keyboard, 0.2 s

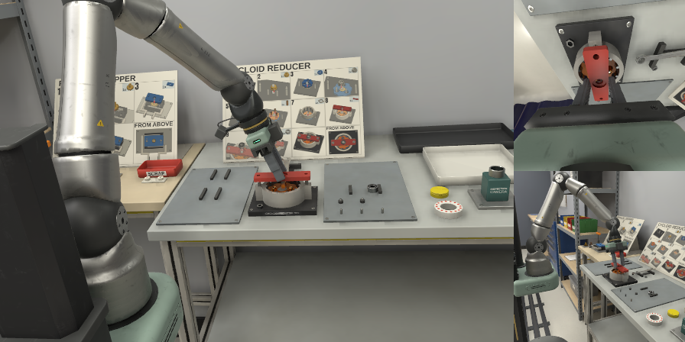R 13 441 1033, 36 93 -5, 14 0 99, 33. Base. Camera 518, -4 39 92, 100 10 0

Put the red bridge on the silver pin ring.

> f5 x33
